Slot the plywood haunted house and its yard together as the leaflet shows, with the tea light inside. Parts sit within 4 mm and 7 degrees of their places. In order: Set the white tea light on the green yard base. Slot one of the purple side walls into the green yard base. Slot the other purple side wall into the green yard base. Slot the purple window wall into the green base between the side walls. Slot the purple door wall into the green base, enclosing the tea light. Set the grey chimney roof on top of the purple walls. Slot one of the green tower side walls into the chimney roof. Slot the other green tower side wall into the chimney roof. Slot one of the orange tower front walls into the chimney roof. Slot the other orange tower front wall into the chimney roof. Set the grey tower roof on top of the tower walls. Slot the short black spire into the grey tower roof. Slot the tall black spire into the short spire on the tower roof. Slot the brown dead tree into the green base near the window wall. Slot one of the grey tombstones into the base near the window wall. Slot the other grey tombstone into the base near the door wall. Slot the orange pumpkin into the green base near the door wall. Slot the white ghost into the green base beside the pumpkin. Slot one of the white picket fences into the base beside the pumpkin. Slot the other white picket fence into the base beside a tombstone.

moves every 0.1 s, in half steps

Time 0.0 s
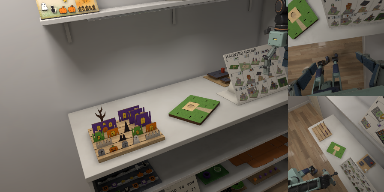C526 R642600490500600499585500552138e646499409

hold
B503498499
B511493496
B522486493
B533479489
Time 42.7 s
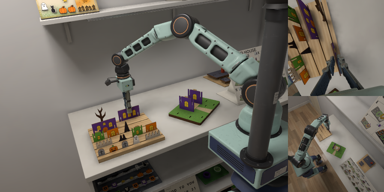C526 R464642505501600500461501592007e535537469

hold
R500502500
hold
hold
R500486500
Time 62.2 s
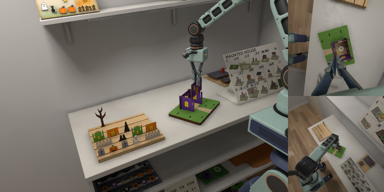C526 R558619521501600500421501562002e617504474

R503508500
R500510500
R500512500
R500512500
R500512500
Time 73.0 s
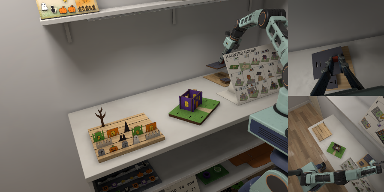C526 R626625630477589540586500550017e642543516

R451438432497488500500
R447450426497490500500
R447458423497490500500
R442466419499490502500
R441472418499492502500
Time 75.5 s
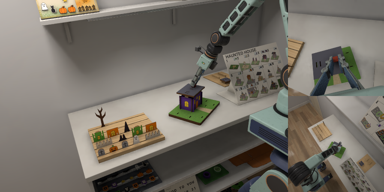C526 R557624533463588528561500579017e624500466

hold
R502502501
hold
hold
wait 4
R500502500
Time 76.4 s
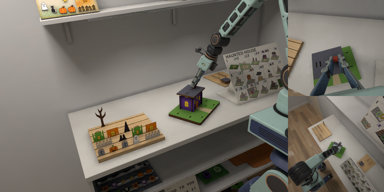C526 R557625533463589528561501579017e624500467

R500504500
R500508500
R500510500
R500512500
R501512498
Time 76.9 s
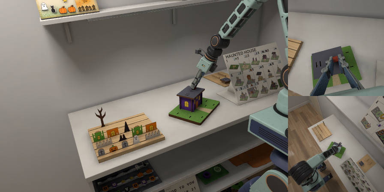C526 R557628533463589528561501579017e623501469

R500510500
R500506500
R501504498500500500500
hold
hold
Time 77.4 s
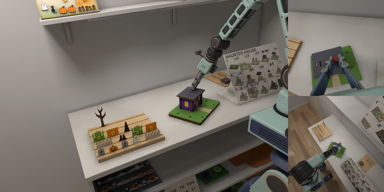C526 R557629533463588529561500579017e623501470

R500500500
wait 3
R500500500500500500514
R500500500500500500509
hold
hold
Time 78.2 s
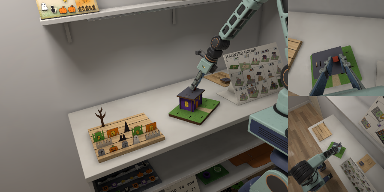C526 R557629533463588529561500579026e623501470

R500496500
R500482500
R500466500500502500500
R500458500
R498462499496508502500
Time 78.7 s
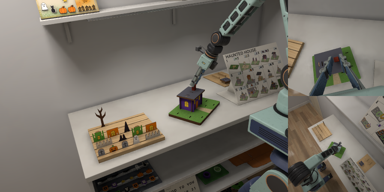C526 R557622533463588529562500578026e625499465

R495472496489518501500
R491482492483528501494
R486488488482532503500
R480490483483532504500
R473492477485532503500
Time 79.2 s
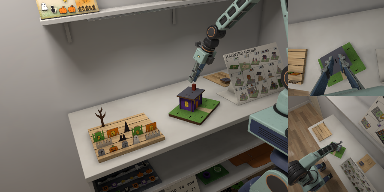C526 R554617530467591525579512559020e622498460

R465494473485532503500
R459498468483532501500
R456500462484534500500
R448502456486534501500
R442502451486532501500
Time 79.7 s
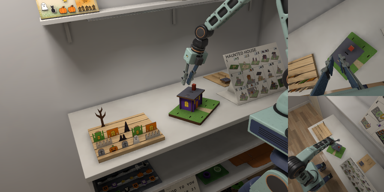C526 R542616521473594521593520530020e614499458

R438504447486534501500
R430506443486534501500
R423508437486534501500
R421510435487532500500
R428510439490528499500
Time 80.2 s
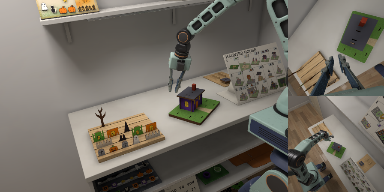C526 R523618505480597516598521496020e601503456

R430512440490528499500
R426512439490530499500
R421514435490530499500
R423514437490532499500
R424516438490534499500
